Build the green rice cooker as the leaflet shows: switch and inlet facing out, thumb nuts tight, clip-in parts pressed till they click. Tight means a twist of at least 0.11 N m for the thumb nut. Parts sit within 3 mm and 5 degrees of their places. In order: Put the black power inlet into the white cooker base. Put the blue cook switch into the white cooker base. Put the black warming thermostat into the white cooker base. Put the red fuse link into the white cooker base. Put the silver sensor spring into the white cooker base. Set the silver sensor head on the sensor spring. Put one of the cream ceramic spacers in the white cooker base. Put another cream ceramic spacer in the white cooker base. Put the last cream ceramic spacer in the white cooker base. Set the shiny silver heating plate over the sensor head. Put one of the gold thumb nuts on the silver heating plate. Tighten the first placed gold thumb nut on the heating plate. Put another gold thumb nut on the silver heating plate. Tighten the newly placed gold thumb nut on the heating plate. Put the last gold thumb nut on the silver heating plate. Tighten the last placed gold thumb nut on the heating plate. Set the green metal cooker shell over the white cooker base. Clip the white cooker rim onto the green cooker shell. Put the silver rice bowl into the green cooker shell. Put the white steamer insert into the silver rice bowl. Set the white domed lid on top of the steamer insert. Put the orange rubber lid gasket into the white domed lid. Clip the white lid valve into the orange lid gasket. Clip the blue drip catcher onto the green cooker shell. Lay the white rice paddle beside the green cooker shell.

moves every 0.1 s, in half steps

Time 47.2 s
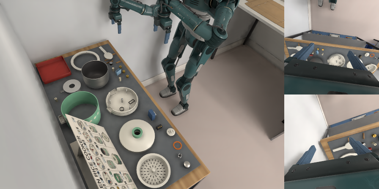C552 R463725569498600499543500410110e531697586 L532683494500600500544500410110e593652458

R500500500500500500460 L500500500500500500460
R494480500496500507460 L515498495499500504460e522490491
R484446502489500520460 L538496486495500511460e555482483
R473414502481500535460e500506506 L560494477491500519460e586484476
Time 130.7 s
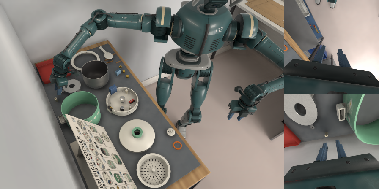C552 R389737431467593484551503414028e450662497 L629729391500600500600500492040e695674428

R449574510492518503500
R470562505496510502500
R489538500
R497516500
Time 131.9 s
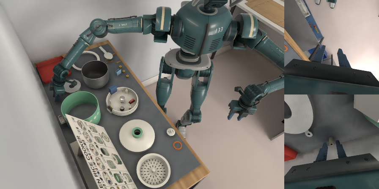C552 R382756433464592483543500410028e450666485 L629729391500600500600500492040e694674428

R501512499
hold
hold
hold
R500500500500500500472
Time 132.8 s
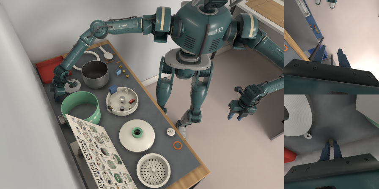C552 R382757433464592483543500410013e450667484 L629729391500600500600500492040e694674428

hold
R501488501
R507466504
R523450513500504497500
R549446530500506497500
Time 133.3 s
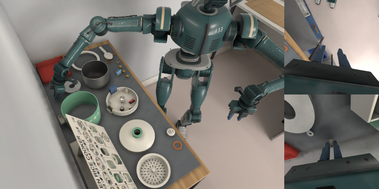C552 R384751434465592483542500409013e450664490 L629729391500600500600500492040e694674428

R576448541500506500500e508480612
R598448548500508500500e515486618
R613450543500510500500e523490607
R620452536501512499500e527486588
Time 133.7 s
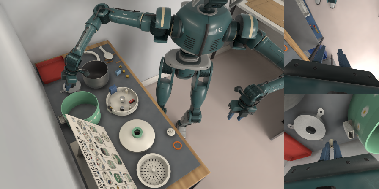C552 R403740443463592485537500407013e453661514 L629729391500600500600500492040e694675428

R624456523501512499500e523488566
R625456510500512497500e517492540
R627468496500512497500e508498515
R628488480501512499500e492504482
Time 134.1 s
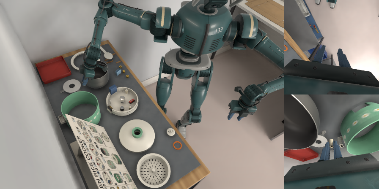C552 R429731445462592488529499404013e457659524 L629729391500600500600500492040e694674428

R629510465501512499500
R624520452501512499500
R610528447501510499500
R590532447501508499500
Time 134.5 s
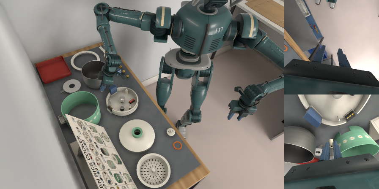C552 R454734436461592491521500402013e452660509 L629729391500600500600499492040e694674428

R565536460500506497500
R537538475
R517530488500502500500
R506516497
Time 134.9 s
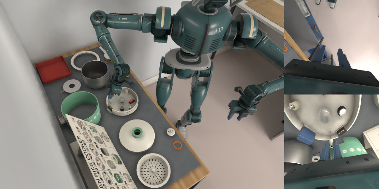C552 R463741430461592493518500402013e450662495 L629729391500600500600499492040e694674428

hold
R500500500
hold
R499502499
R496508499
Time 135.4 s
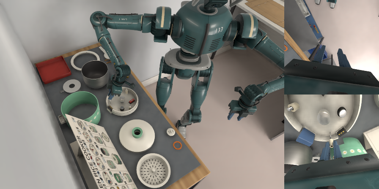C552 R463742429461592493518500402013e450662494 L629729391500600500600500492040e694674428

R494510500
R497506500
R500502500499500499500
hold
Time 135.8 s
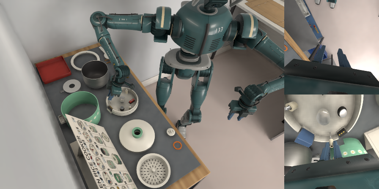C552 R462743429462592493518499402013e450662494 L629729391500600500600500492040e694674428

hold
R499506501
R500512503501500501500
R501512501
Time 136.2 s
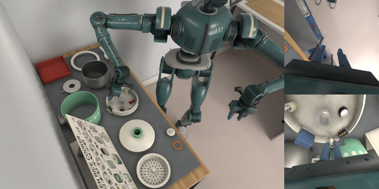C552 R462745430461592493518500402013e450662494 L629729391500600500600500492040e694674428

hold
hold
hold
R499512499
R499528499
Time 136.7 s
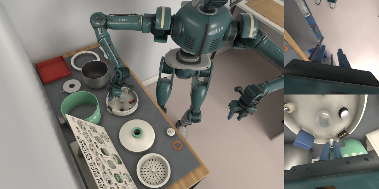C552 R462747430461592493518500402013e450663493 L629729391500600500600500492040e694674428

R500536500
R500534500
R500526500
R499520501
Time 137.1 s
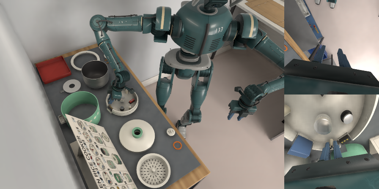C552 R462753430461592493518500402013e450664490 L629729391500600500600500492040e694674428

hold
hold
hold
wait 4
R499502501500500500514
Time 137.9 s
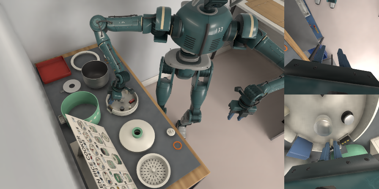C552 R462754430461592493518500402014e450664489 L629729391500600500600500492040e694674428

R499502501500500500505
hold
hold
R500486500
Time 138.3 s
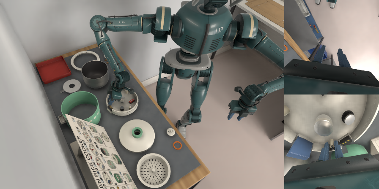C552 R462754430461592493518500402018e450664489 L629729391500600500600500492040e694674428

R499464499
R486444503500498497500
R464436513503496494500
R434440526507492490500e506486582
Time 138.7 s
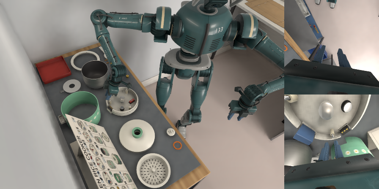C552 R457743432464593493520501402018e450662498 L629729391500600500600500492040e694674428

R408450534508488486500e513490589
R391462540507484484500e517496582
R384472542508484483500e515496560
R383490543508482483500e511498535
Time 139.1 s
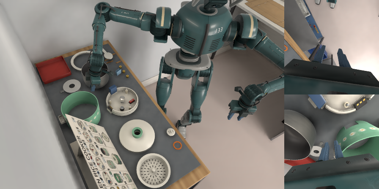C552 R435735440477597495530503405018e453660514 L629729391500600500600500492040e694675428

R384510545508482483500e503500511
R384524548507482484500e497504492
R384526545507482484500e492504476
R385528543507484484500e487506455
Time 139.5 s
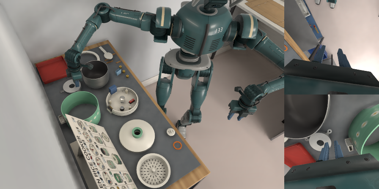C552 R411740450490599498542502409018e453661513 L629729391500600500600500492040e695675428

R391532540505484483500e487508435
R412538533504486487500e489510427
R440544520501490493500
R466538512
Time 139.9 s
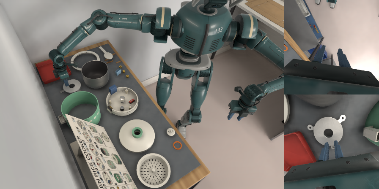C552 R395748456499600499549499413018e450663499 L629729391500600500600500492040e694675428

R486520506503498500500
R496506502
hold
hold
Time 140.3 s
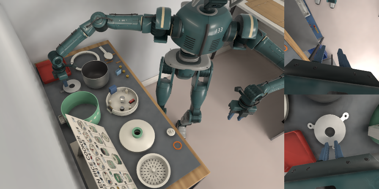C552 R394750457499600500550500413018e450663495 L629729391500600500600500492040e694675428

R500500500499500501540
R500500500499500501540
R501500501500500500540
R500500500500500500540
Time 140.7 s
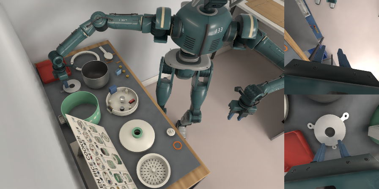C552 R394750457498600499550500413045e450663496 L629729391500600500600500492040e694675428

R500500500500500500540
R500500500500500500540
R500500500500500500540
R500500500500500500540
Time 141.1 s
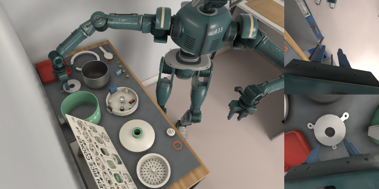C552 R394750457498600499550500413081e450663496 L629729391500600500600500492040e694675428

R500500500500500500534
hold
hold
hold
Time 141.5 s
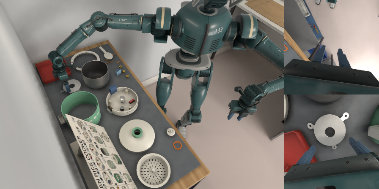C552 R394750457498600499550500413110e450663496 L629729391500600500600500492040e694675428

hold
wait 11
R503508500
R507522501500496500500
R509532503
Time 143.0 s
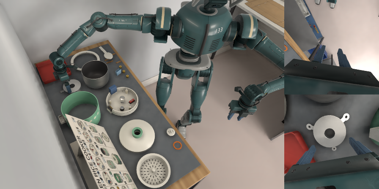C552 R394752457498600499551500414110e450664496 L629729391500600500600500492040e694675428

R507534504
R507530504
R512524508
R516518509
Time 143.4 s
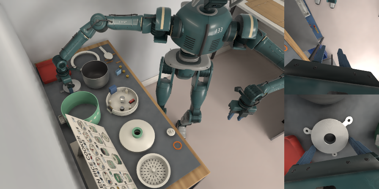C552 R397758458498600499551500414110e450664494 L629729391500600500600500492040e694675428

R517510514
R519504512
R516502509
R511500505
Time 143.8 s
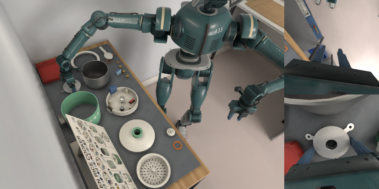C552 R400759460498600499551500414110e450663499 L629729391500600500600500492040e694675428

hold
hold
hold
R500500500500498500460
R500500500500498500460
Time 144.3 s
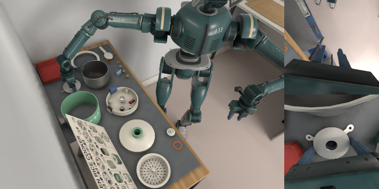C552 R400759460498600499552500414109e450663499 L629729391500600500600500492040e694675428

R500500500500500500460
R500500500500500500490
R500490500500500500490
R500470500500500500490
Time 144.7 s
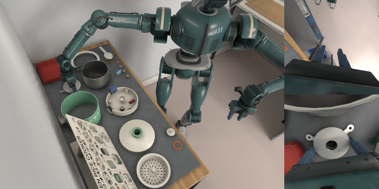C552 R400758460498600499552500415108e450663500 L629729391501600500600499492040e694675428

R501440499
R506412497500502500500e507490551
R515392495e509494561
R529378492500504500500
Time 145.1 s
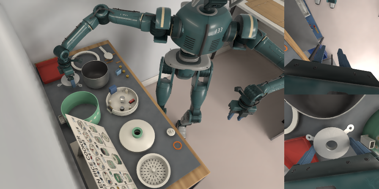C552 R403739460498600500551501414108e452661510 L629729391501600500600499492040e694675428

R556390484499508499500
R590422472499510499500
R616458464500512500500
R630480457501516499500
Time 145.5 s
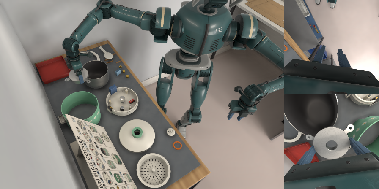C552 R421725454497600499544501410108e455658520 L629729391501600500600499492040e694675428

R636492457500516497500e503502508
R637498456500516497500e498504496
R636504454499516499500e492504479
R634514456500516497500e488506466
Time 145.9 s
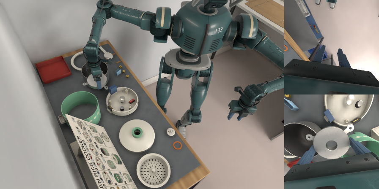C552 R449725444497600500533501406108e455658519 L629729391501600500600499492040e694674428

R632528456500514497500
R625544461500514497500
R612554465500514497500
R595556471500512500500
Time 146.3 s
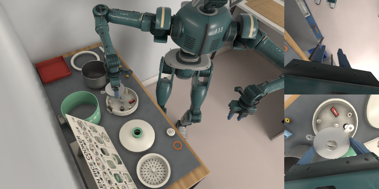C552 R473735436498600500523501403108e451660507 L629729391501600500600499492040e694675428

R569554479500508500500
R541550489
R517536497
R506516500
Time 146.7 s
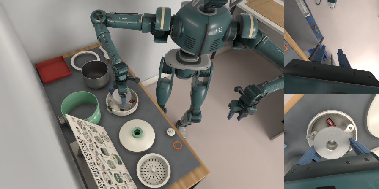C552 R480744434497600500520501402108e450662497 L629729391500600500600499492040e694675428

hold
hold
R501500499
R500504497500500497500
hold
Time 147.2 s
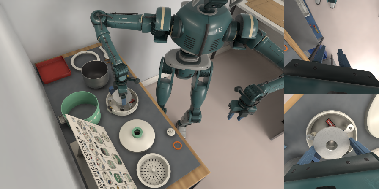C552 R481745433499600500520500402108e450662497 L629729391500600500600500492040e694675428

R500500500
hold
hold
R500504500
R500510500
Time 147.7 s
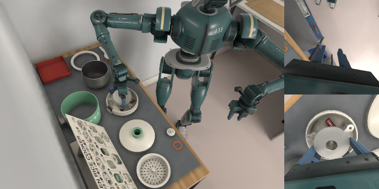C552 R481746434499600500520500402108e450662497 L629729391500600500600500492040e694675428

R500508500
R500502500
hold
hold
R500504500
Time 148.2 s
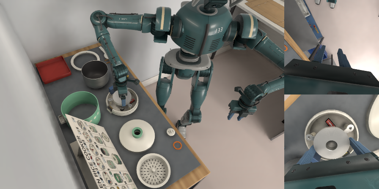C552 R481747433499600500521500402108e450662496 L629729391500600500600500492040e694675428

R500510500
R500514500
R500512500500500503500
R500506500
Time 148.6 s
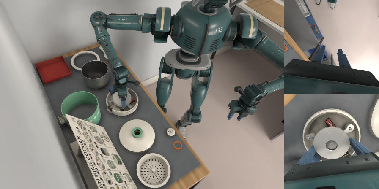C552 R480750433498600500520500402108e450663495 L629729391500600500600500492040e694675428

hold
hold
R500500500500500500514
hold
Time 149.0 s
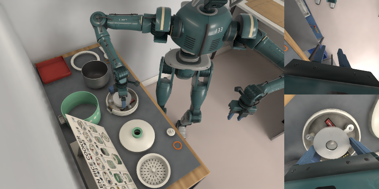C552 R481750433498600500520500402110e450663494 L629729391500600500600500492040e694674428

hold
R493500499
R486500498
R481500496
R480496495
